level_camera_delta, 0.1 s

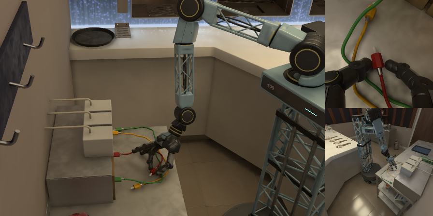R 14 1222 1310, -45 78 -43, -69 0 72, 22, tips 0 -24 176, 30 125 157, 0 21 178, -30 125 157. Base. Camera 2105, 2 56 83, 100 -4 0

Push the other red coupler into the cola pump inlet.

R500500500500500500493t500504500i500500501m500496500r500500500 B500500500
